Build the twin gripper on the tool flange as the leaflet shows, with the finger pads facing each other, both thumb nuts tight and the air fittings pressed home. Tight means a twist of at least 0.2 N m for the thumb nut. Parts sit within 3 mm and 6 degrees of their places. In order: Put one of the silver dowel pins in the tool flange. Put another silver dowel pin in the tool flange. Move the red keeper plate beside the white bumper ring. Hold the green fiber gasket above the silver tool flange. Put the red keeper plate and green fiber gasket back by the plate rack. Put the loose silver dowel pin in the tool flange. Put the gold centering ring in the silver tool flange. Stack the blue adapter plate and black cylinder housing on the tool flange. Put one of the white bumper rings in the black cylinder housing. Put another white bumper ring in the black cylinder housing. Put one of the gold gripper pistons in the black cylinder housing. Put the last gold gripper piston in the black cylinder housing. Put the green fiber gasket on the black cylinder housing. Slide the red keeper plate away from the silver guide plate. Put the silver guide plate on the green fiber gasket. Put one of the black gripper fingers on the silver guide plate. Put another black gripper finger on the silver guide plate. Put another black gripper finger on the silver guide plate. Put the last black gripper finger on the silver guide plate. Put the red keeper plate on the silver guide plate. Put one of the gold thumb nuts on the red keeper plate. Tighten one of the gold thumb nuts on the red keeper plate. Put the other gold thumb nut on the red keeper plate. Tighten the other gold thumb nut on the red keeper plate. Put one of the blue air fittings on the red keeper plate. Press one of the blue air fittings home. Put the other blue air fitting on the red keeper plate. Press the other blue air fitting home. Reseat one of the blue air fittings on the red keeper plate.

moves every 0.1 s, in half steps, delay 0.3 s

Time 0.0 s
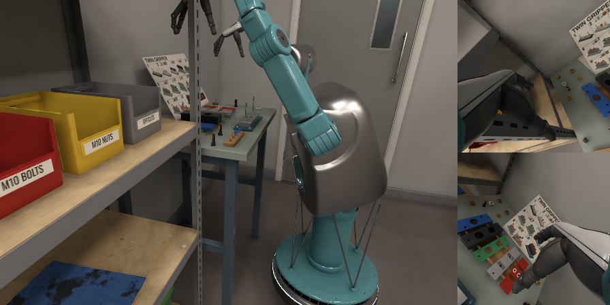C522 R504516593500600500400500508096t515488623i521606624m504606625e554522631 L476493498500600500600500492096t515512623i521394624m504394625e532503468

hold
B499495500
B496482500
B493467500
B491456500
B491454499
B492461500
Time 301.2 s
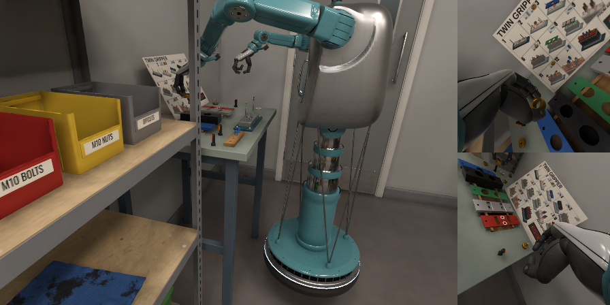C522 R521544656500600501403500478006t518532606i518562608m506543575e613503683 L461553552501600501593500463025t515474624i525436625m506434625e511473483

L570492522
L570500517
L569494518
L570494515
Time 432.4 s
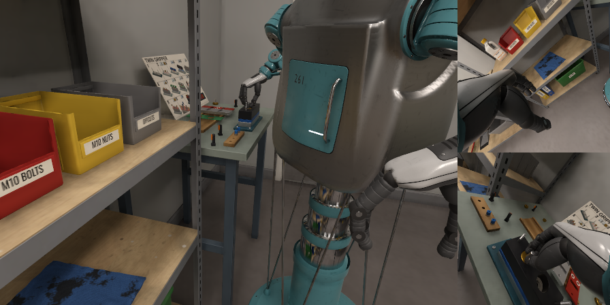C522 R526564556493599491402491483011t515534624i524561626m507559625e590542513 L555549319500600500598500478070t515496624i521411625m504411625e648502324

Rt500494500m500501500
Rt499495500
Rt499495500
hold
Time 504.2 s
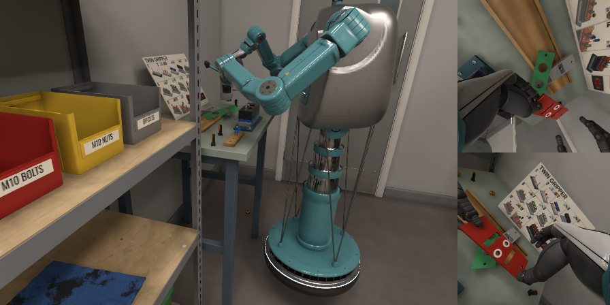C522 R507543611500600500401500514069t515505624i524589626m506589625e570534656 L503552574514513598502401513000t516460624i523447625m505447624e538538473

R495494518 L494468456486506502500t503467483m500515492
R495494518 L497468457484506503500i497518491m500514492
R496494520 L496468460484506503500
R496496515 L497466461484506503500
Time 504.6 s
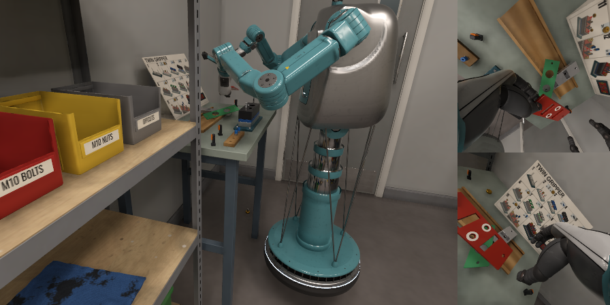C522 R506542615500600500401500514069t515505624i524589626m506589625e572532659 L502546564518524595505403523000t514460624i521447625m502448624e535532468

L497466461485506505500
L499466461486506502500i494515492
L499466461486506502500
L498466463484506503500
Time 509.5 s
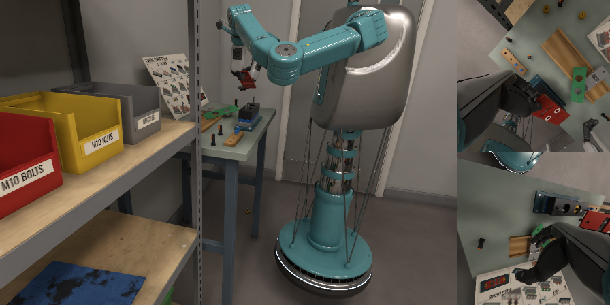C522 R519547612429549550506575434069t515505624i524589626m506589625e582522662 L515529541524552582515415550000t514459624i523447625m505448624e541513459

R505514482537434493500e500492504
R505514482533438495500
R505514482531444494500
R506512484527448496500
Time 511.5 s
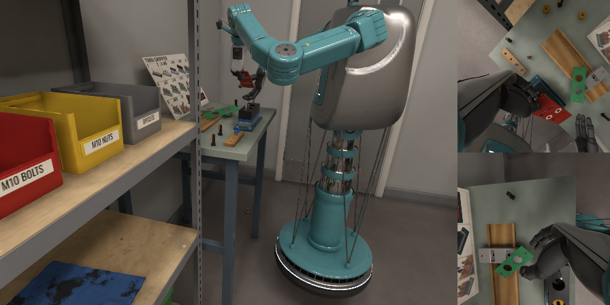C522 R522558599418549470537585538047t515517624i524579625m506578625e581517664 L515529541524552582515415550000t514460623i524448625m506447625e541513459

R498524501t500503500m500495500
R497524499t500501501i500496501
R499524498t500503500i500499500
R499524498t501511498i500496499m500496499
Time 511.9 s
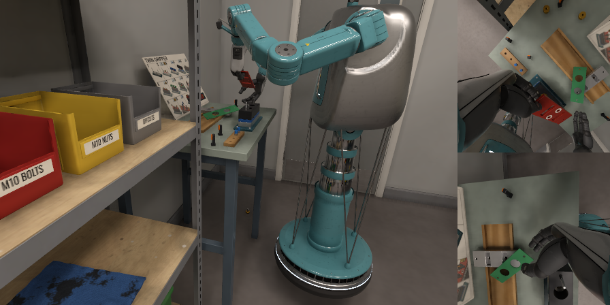C522 R522565599418550470537585538036t515521624i524573625m506572625e582520664 L515529541524552582515415550000t514460623i524448625m506447625e541513459

R497524499t500501500i500499500m500499500
R497526499
R497526499t499495501m500502501
R497520499
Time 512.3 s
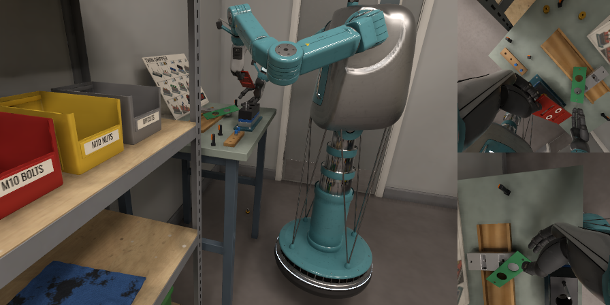C522 R521569599418549470537585538028t516527623i524570625m506570625e583522663 L515529541524552582515415550000t514460623i524448625m506447625e541513459

R497514499
hold
Lt508468484
hold
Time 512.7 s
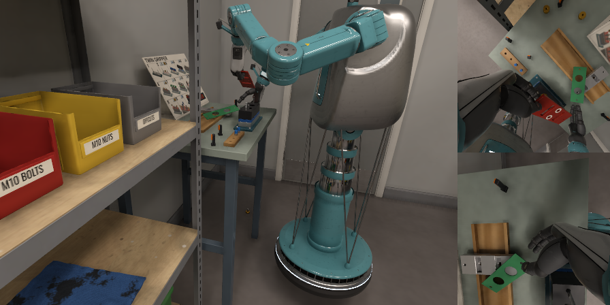C522 R521574598418550470537585538033t515523624i524571625m506571625e583524662 L515529541524552582515415550000t514460623i524448625m506447625e541513459

hold
R500500500
hold
R496502497501500502500
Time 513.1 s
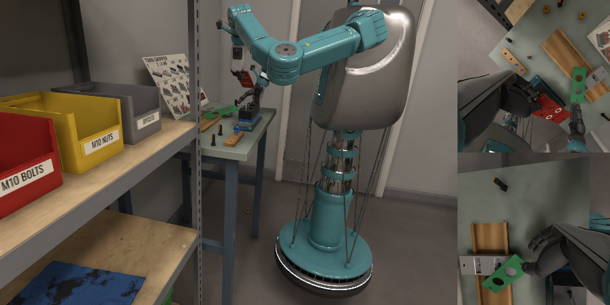C522 R520575598418550470537585538033t515523624i524571625m506571625e583524662 L515529541524552582515415550000t514460624i524448625m506448625e541513459

R491502495500500504500
R488504493498498505500
R485506492496498506500
R483506493496498506500
R483506493496500506500
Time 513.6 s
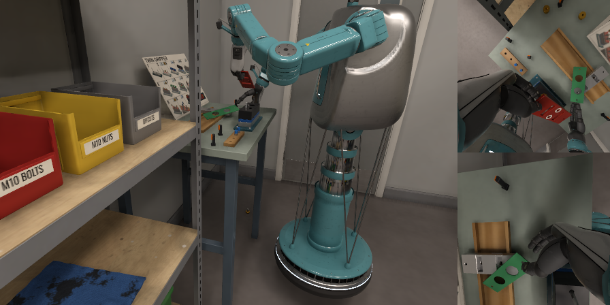C522 R519575598417548470535585538033t515523624i524571625m506571625e583525661 L515529541524552582515415550000t514460624i524448625m506447625e541513459

R488506493498500505500
R490504494498500505500
R492502497
R495502498499498503500
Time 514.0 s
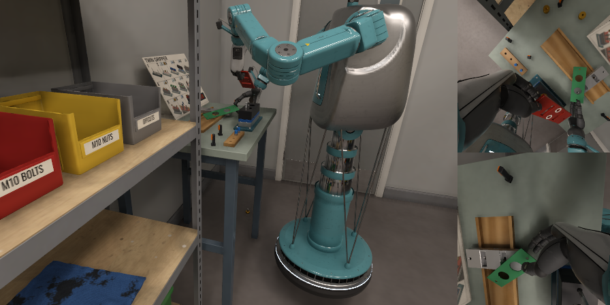C522 R515576596416543468531588536033t515523624i524571625m506571625e583526660 L515529541524552582515415550000t514460624i524448625m506447625e541513459

Lt509468483i494519490
R500500500
hold
Rt500505500i500495500m500495500
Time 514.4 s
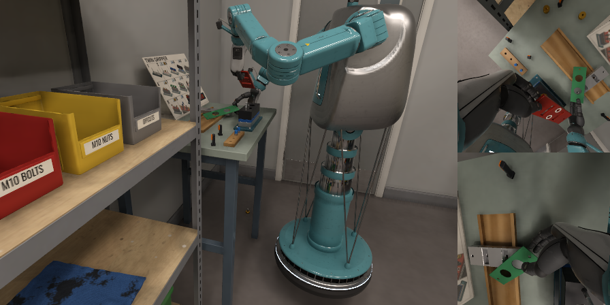C522 R514577595415541467529589536033t515523624i524571625m506571625e582527659 L515529541524552582515415550000t514460624i524448625m506448625e541513459

hold
Rt500505500i500495500m500495500
Rt500504500i500495500m500495500
Rt500504500i500495500m500495500
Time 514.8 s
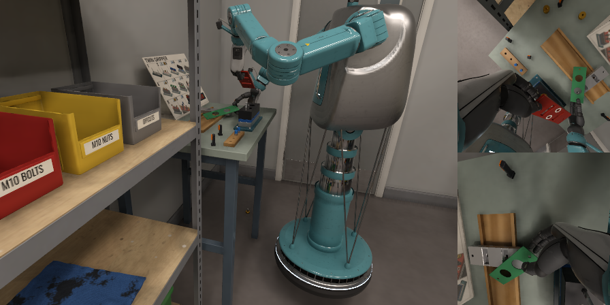C522 R514577595415541467529589536029t515525624i524569626m506569626e582527659 L515529541524552582515415550000t515460624i524448625m506448624e541513459

Rt500504500i500494500m500495500
Rt500504500i500494500m500494500
Rt500504500i500494500m500494500
Rt500504500i500494500m500494500
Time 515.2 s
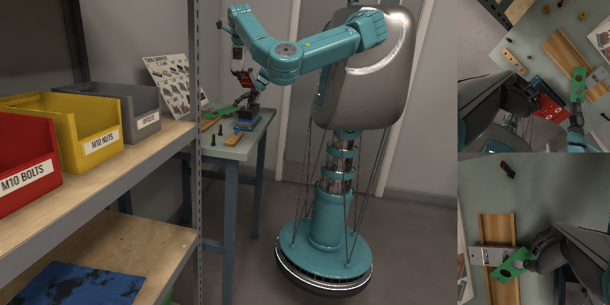C522 R514577595415541467529589536017t515530624i524562626m506563626e582527659 L515529541524552582515415550000t515460624i524448625m506448624e541513459

Rt500504500i500494500m500494500
Rt500504500i500494500m500494500
Rt500504500
Rt500504500i500497499
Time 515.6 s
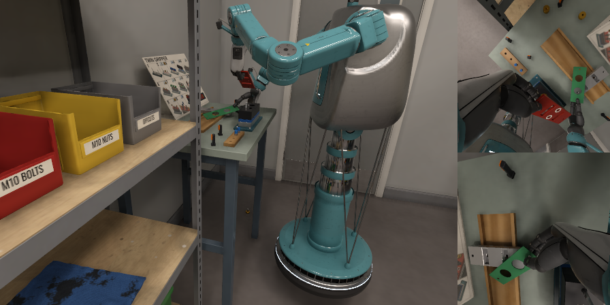C522 R514577595415541467529589536005t515535624i524555626m506555626e582527659 L515529541524552582515415550000t515460624i524448625m506448624e541513459

Rt500501500i500497499
Rt501513495i498492497m499493496
Rt503525488i496486494m499487492
Rt504534482i494482491m498483489
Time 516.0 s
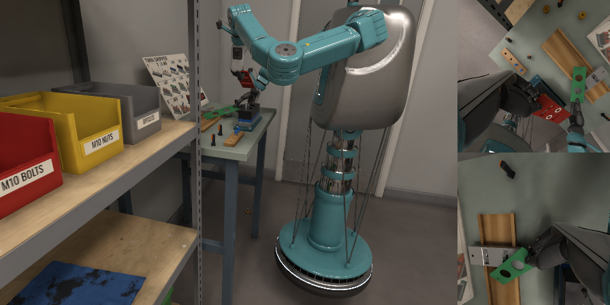C522 R514577595415541467529589536000t515538625i524551626m506552626e582527659 L515529541524552582515415550000t515460624i524448625m506448624e541513459

R500494500
R500482500t505532483
R501466502i494483492
R502452504m498485491
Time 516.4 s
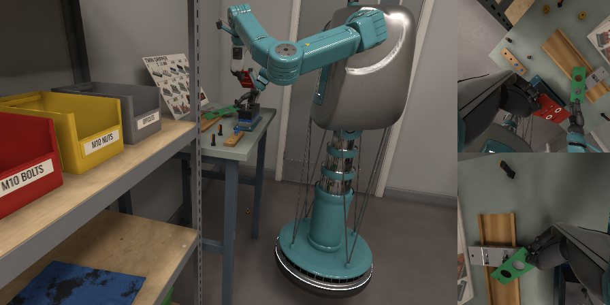C522 R514577595415541467529589536000t515540623i525549625m504550625e582527659 L515529541524552582515415550000t515460624i524448625m506448624e541513459

R502446508
R503446512
R506448513
R506446517
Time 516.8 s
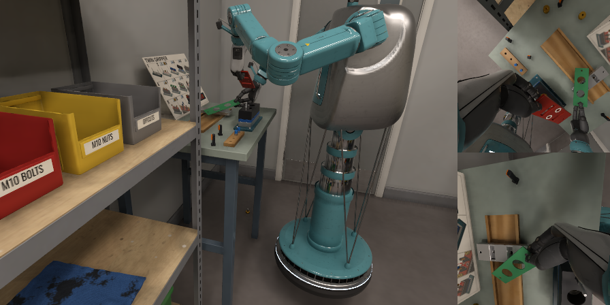C522 R514568596415541467529589536000t516541623i524550626m507550625e582524661 L515529541524552582515415550000t515460624i524448625m506448624e541513459

R506448522
R509452527 Lt510468483i494520489m499514492
R510454531
R511454532
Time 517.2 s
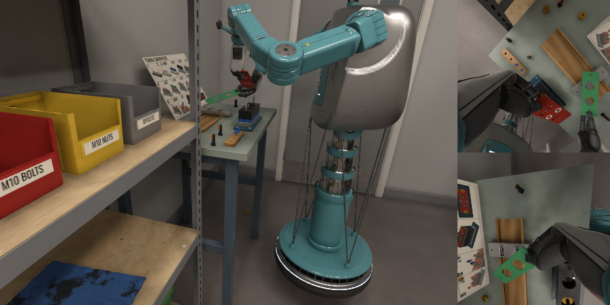C522 R515557599415541467529589536000t516541623i524550625m507550625e582518664 L515529541524552582515415550000t515460624i524448625m506448624e541513459

R513458536
R514460538
R515464541
R516466543
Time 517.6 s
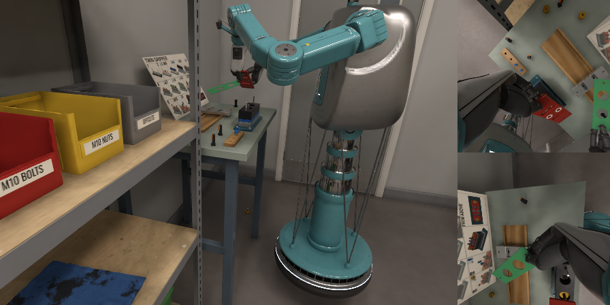C522 R518547606415541467529589536000t516541623i524550625m507550625e586511670 L515529541524552582515415550000t516460624i524448625m508448624e541513459

R515472540
R511480532
R505488520
R502496508
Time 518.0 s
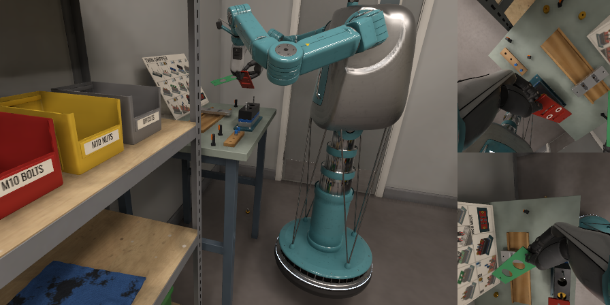C522 R522538616415541467529589536000t516541623i524550625m507550625e596503677 L515529541524552582515415550000t516460624i524448625m508448624e541513459

hold
hold
hold
hold
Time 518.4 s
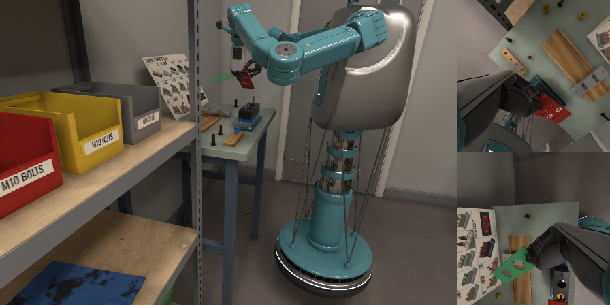C522 R522537618415541467529589536000t516541623i524550625m507550625e599502678 L515529541524552582515415550000t516460624i524448625m508448624e541513459

hold
R501500502
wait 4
R500500500500502500500
R499500503500506500500
R500500504500510500500
R501500506500514500500
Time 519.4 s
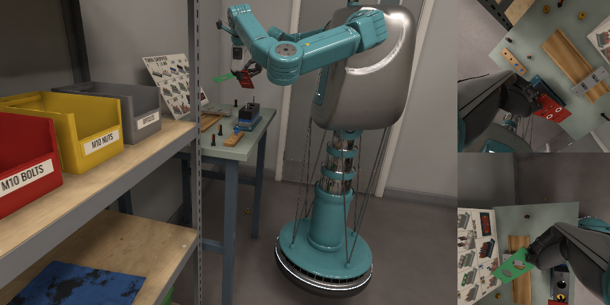C522 R522537619415541467529589536000t516541623i524550625m507550625e599502678 L515529541524552582515415550000t516460624i524448625m508448624e541513459

R500500509499518498500
R501500511499522498500
R502500513499526498500
R502500514499530498500e480498492
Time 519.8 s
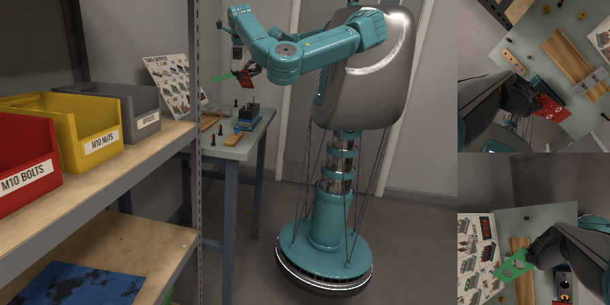C522 R522537620413541475532589533000t516541623i524550625m507550625e597503677 L515529541524552582515415550000t516460624i524448625m508448624e541513459

R503500516499536498500
R505500520499540498500
R505500520499544498500e471500485
R508500521499550498500
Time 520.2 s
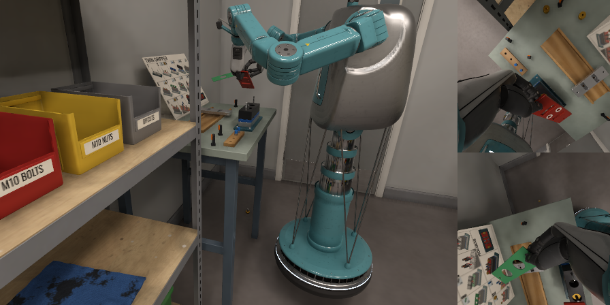C522 R523537623410542490538588526000t516541623i524550625m507550625e595503676 L515529541524552582515415550000t516460624i524448625m508448624e541513459

R510500520497554499500e465500482
R512502521497558499500
R514500520497562499500e464496480
R515500517496564497500e465484482
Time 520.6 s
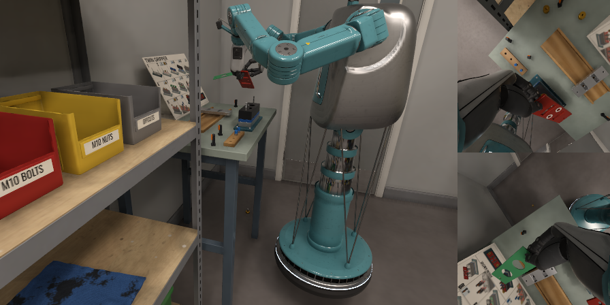C522 R524537629412543519546588511000t516541623i524550625m507550625e589503673 L515529541524552582515415550000t516460624i524448625m508448624e542513459

R515500513497556499500e469466486 Lt510467482i494520490
R514500511497550499500e475450490
R514498511496554500500t504531484i494482491m498486492e478438491
R516498510496562500500e478432486
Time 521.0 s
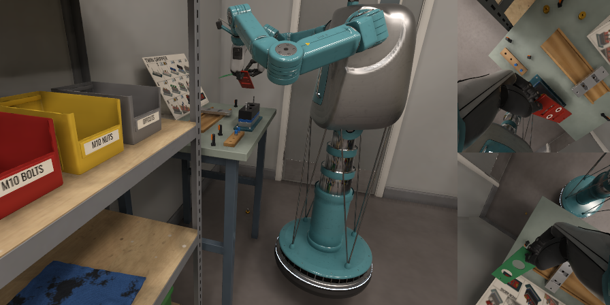C522 R528537634430545555547588488000t516541623i524549625m507549625e581502669 L515529541524552582515415550000t516460624i524448625m508448624e542513459

R522498509496576500500e478436482
R526496508495590503500e482452482
R527494505495600504500e487472486
R527492500495604504500e494484492
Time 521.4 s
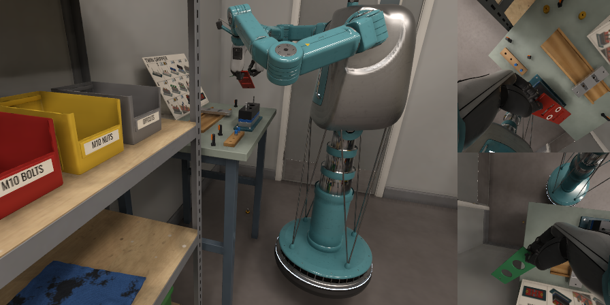C522 R532537638458547578537587468000t516541623i524549625m506550625e576489666 L515529541524552582515415550000t517460624i524447625m508448624e541513459

R524490495495608504500
R522486491498608505500
R519488489500606504500 Lt508468483m497514492
R514484487501602506500
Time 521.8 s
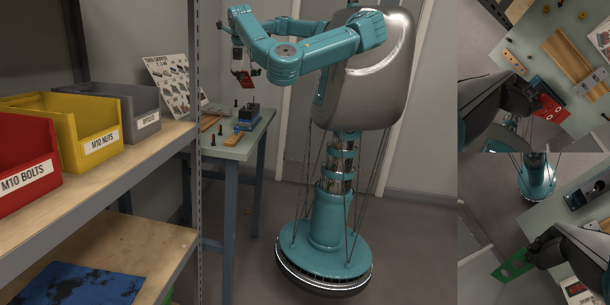C522 R540536639519549585504586449000t515541623i524549625m506550625e573482663 L515529541524552582515415550000t517460624i524447625m508448624e541514459

R511482486501598506500e529512524
R506480486503594505500e532520525 Lm499512493
R503480488502588504500e532530525
R499482489502580504500e531538523
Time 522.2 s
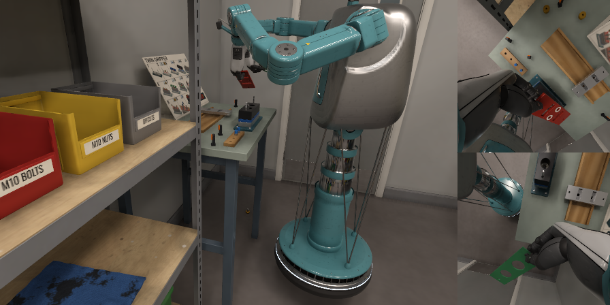C522 R546533635572552546463585463000t515541623i524549625m506550625e576483666 L515529541524552582515415550000t517460624i524447626m506449624e542513459

R498482492503572501500e528540517 Lt505468483m497512493
R497480495503568501500e525538515
R497482495504566500500e526532512
R495482494504568500500 Lt504468483m499511494
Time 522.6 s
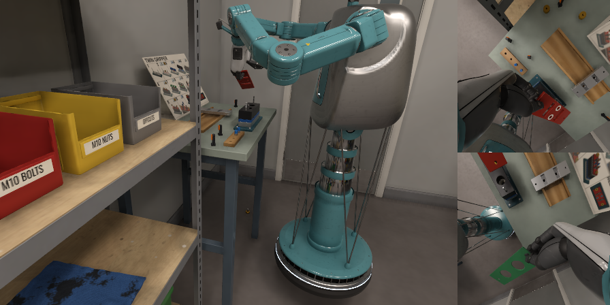C522 R547529630583555493445583495000t515541623i524549625m506550625e583489671 L515529541524552582515415550000t520460624i524447626m508449624e541513459

R492478497504572500500
R493480499504570500500
R491480500504566500500 Lt502468483i495521489m496511493
R490482503504562498500
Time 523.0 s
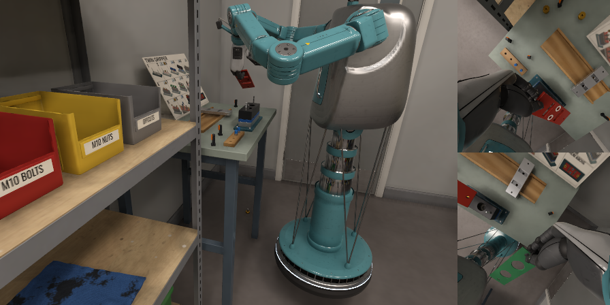C522 R546525628569556454450583525000t515541623i524549625m506550625e589495674 L515529541524552582515415550000t519460624i523447626m507449624e542513459

R493482503502558499500
R494484505502556499500e525500510
R494486505504552498500
R494488505504546498500
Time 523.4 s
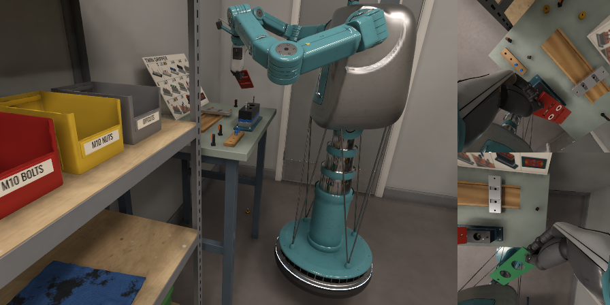C522 R543521627539558428469581549000t515541623i524549625m506550625e596493678 L515529541524552582515415550000t519460624i524447625m508449624e542513459

R495486507502542499500 Lt501468484i495520490m497511494
R497490508501538497500
R497492508501534497500
R498492505500530500500
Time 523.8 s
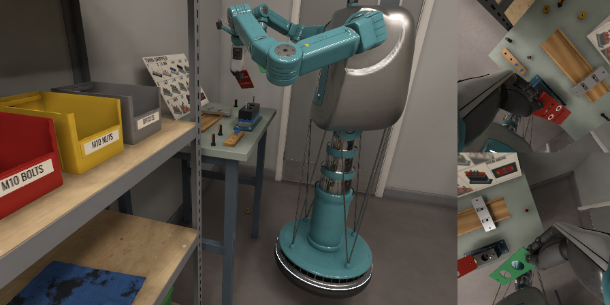C522 R540518627509559420491580559000t515541623i524548625m506550625e601492680 L515529541524552582515415550000t519460624i524447625m508449624e541514459

R499494503500524500500
R500494504501520497500
R499496503501516497500
R499496503500512500500 Lt500468483
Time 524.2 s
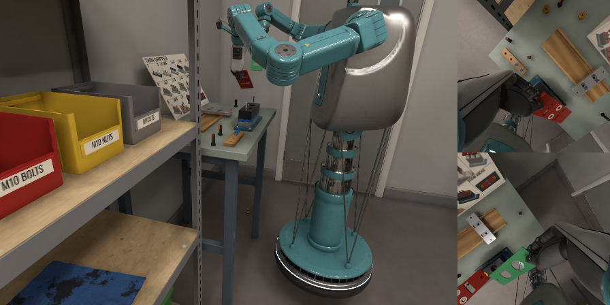C522 R539515629488560421508580559000t515541623i524548625m506550625e604491680 L515529541524552582515415550000t519460624i524447625m509449624e541514459

R499498503500508500500
R501498502500504500500
R500500500500502500500
hold
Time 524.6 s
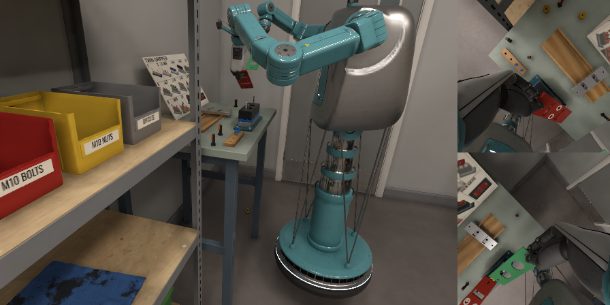C522 R538514630478560423517580558000t515541623i524548625m506550625e605491681 L515529541524552582515415550000t519460624i524447625m508449624e541514459

hold
hold
B499497500
B498490499
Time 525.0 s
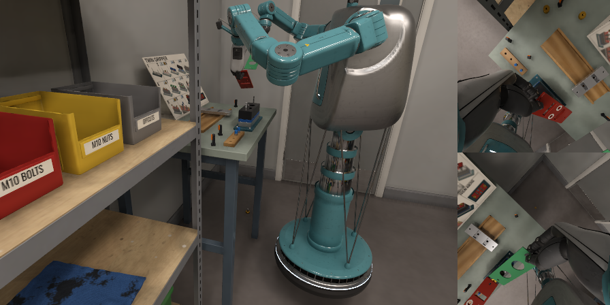C522 R538514630477561424518580558000t515541623i524548625m506550625e606491681 L515529541524552582515415550000t519460624i524447625m508449624e541514459

Lt499469483i495519490 B495482499
B493474498
B491466497
B489460497
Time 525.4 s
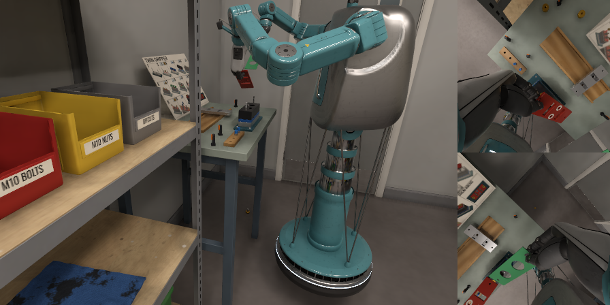C522 R539514632477561424518579558000t515541623i524548625m506550625e606491683 L516529543525552582515415550000t519460624i524447625m508449624e542514461

B487454497
B486448497
B485444496
B484440495
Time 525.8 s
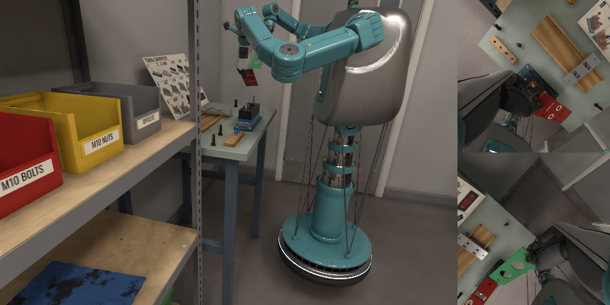C522 R546514649477561424518579558000t515541623i524548625m506550625e613491697 L523529560525552581515415550000t518460624i523447625m508449624e547514475

B483437495
Lt498469484 B482436496
B482435496
B482435495
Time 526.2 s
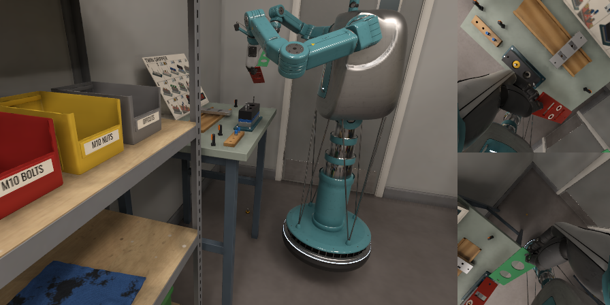C522 R560514678475561424519580558000t515541623i524548625m506550625e629491728 L535529590526552581516415550000t518460624i523447625m508449624e559514508

B482436495
B483438496
B484441496
B485446496
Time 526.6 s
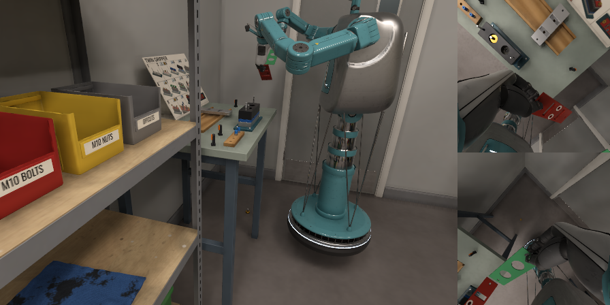C522 R574515708474561425520580557000t515541623i524548625m506550625e643491756 L548529620528552581517415550000t517460624i523447625m508449624e570514537

B486451496
B488456497
B490462497
B492469498
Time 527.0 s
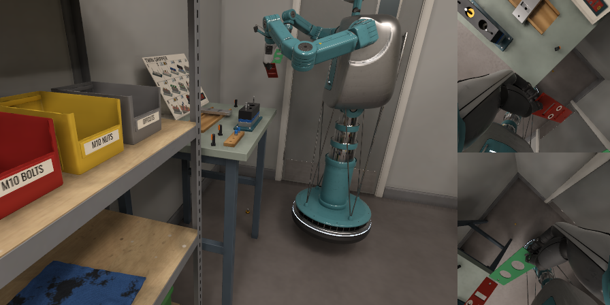C522 R585515730473560425520580557000t515541623i524548625m506550625e653491774 L558529642528552580518415549000t517460624i523447625m508448624e578514556

B493477498
B495484499
B498492500
Lt498469484i496518491m496513493
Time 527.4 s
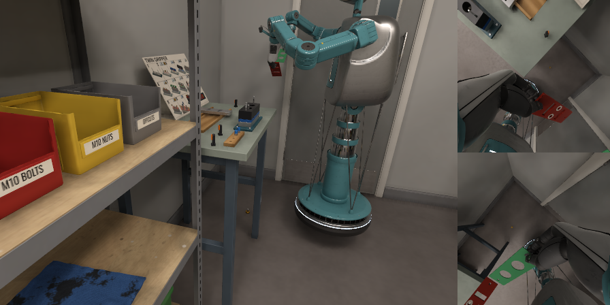C522 R593515745473560425521580557000t515541623i524548625m506550625e662491791 L565529658529553580518415549000t517460624i523447625m508448625e585514573

hold
Li496517492m496513492
Ri493482491 Li495512495m496515491
hold
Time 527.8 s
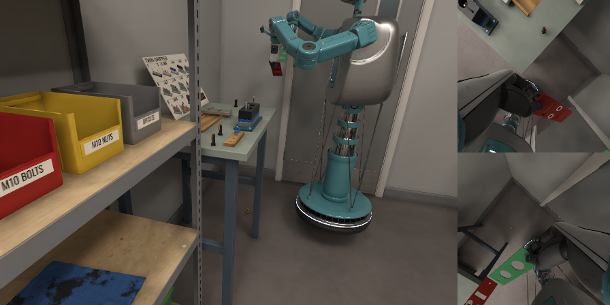C522 R594515748473561425521580557000t515541623i524548625m506550625e665491795 L566529661529552580518415549000t517460624i525448625m509448625e587514577

Lt501469484i496514493m498515492
Lm500513493
hold
Lt504469484i495511495m502512494
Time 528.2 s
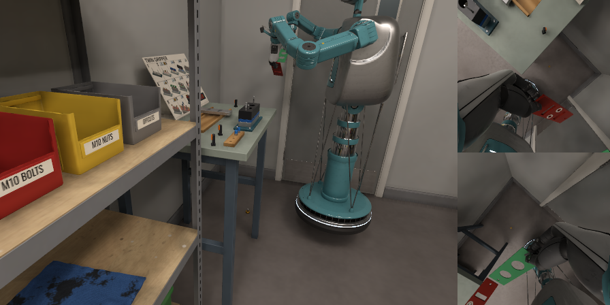C522 R594514748473561425521580557000t515541623i525548625m506550625e665491795 L566529660529552580518415549000t514459624i524448625m505447625e587514577

Li495509496m500515492
R499502498 L502502499i495510496m499516491
R501514493502500499500 L505512496498500501500t504471485i495513494m498517490e503494488
R505530487504498498500 L509524491496498502500t505471485i495514493m499516491e506490480
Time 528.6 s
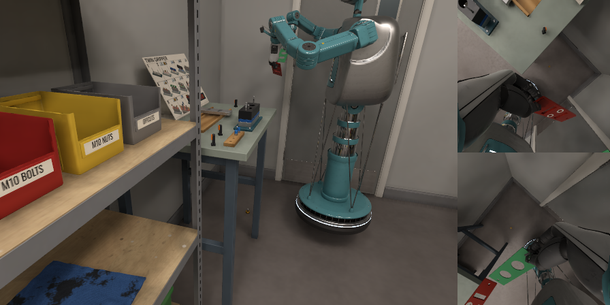C522 R594514748473561425521580557000t515541623i525548625m506550625e665491795 L566529660529552580518415549000t512459623i526449625m507445626e587514577

R506546480508498498500 L514538489494498501500i495515493m501514493
R504556476510498497500 L519548484492498502500m499516491
R503562474510496497500 L519554484492496502500m496518490
R505562473508496498500 L519554484492496502500t507470485i494510495m499517490
